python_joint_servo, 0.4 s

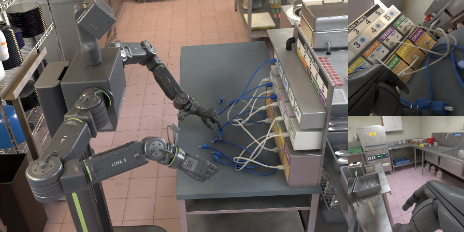R joints 94 106 -94 134 58 -42 97, 447 -364 361, 45 54 -71, 77 -64 0, 15, tips 12 20 105, 13 59 106, 5 36 62, -8 33 55, -18 32 50. L joints 37 66 -85 106 -48 -28 111, 481 254 70, 45 -10 -89, -81 37 -45, 17, tips 13 -19 104, 13 -60 105, 6 -37 63, -8 -33 56, -18 -33 50. Torso joints 813. Base. Camera 439 -1301 1178, -8 83 -55, 100 3 -9
right.servo_j([1.637, 1.849, -1.645, 2.332, 1.011, -0.726, 1.701])
right.gripper.move(0.015)
right.move_thumb(0.012, 0.020, 0.105)
right.move_index(0.013, 0.059, 0.106)
right.move_middle(0.005, 0.036, 0.062)
right.move_ring(-0.008, 0.033, 0.055)
right.move_little(-0.018, 0.032, 0.050)
left.servo_j([0.643, 1.160, -1.488, 1.842, -0.832, -0.480, 1.936])
left.gripper.move(0.017)
left.move_thumb(0.013, -0.019, 0.104)
left.move_index(0.013, -0.060, 0.105)
left.move_middle(0.006, -0.037, 0.063)
left.move_ring(-0.008, -0.033, 0.056)
left.move_little(-0.018, -0.033, 0.050)
torso.move(0.813)
base.move(0.000, 0.000, 0.000)

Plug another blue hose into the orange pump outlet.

right.move_index(0.013, 0.058, 0.105)
right.move_little(-0.017, 0.032, 0.050)
left.servo_j([0.614, 1.099, -1.458, 1.743, -0.923, -0.440, 2.004])
left.move_thumb(0.012, -0.019, 0.104)
left.move_middle(0.005, -0.036, 0.063)
